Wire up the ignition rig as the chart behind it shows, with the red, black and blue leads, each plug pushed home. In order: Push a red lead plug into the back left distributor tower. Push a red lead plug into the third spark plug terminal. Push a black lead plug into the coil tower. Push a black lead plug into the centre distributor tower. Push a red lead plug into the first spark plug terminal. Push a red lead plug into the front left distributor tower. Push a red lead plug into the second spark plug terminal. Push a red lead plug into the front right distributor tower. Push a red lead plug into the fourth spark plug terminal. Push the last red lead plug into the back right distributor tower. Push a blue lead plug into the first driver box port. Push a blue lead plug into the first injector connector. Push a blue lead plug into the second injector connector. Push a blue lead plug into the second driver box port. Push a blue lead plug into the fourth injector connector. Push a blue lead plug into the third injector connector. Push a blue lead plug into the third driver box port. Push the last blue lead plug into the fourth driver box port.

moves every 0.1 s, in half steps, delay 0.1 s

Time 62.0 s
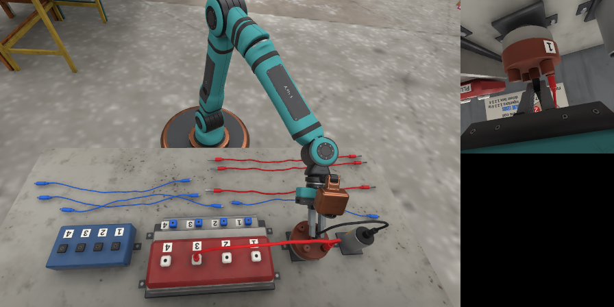C554 R571648294496547412600499494014

hold
R498498502
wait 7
R498496502500500500514
R498496502500500500510
hold
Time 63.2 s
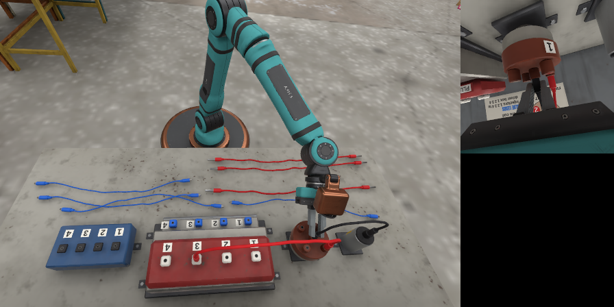C554 R571649294495547412600499494024

R501494510
R501488526502500500500
R499478552504500500500
R492464577508500500500
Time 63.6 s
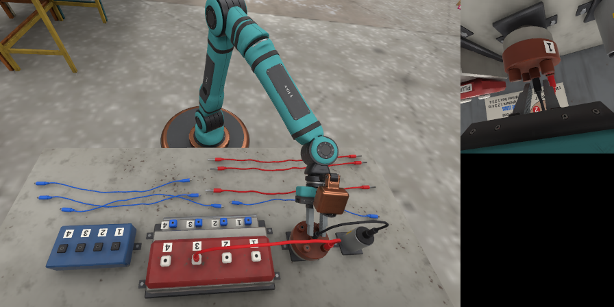C554 R571648295495548412600499494024

R479458585520502499500
R466460578536502498500
R456466565550500499500
R448470560562500498500
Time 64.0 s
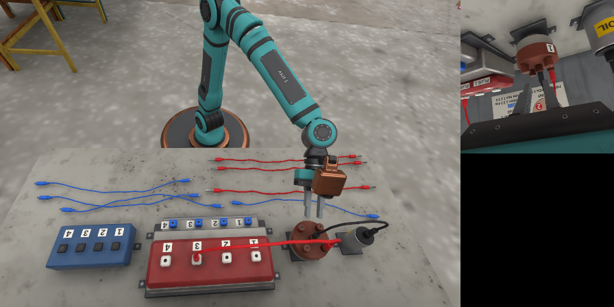C554 R569643307495555417600499493024

R438472562572500495500
R430472567580498495500
R427472569584494494500
R426476565582480498500
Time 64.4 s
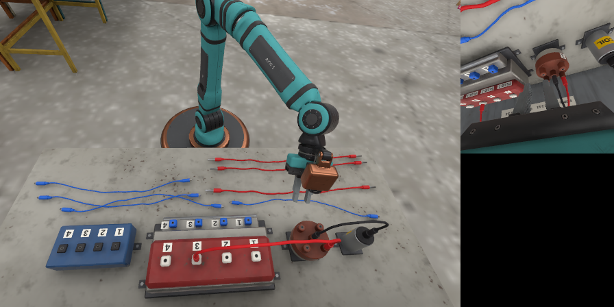C554 R559638317495581442600500493024

R428480559576466501500
R430486553570452505500
R431490547566444509500
R432498543563440513500
